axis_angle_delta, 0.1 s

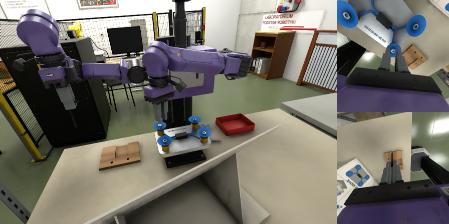R 390 -470 1049, 0 0 -100, -100 -4 0, 5. L 404 -189 954, 3 -4 -100, 50 -86 5, 17. Camera 898 -253 1254, -85 16 -49, 22 97 -7

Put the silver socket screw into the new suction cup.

right position: 0.0 0.4 0.0; rotation: 0.10 -0.11 0.99 0.3; gripper: 0.0
left position: -0.1 4.5 1.5; rotation: 0.02 0.01 1.00 14.1
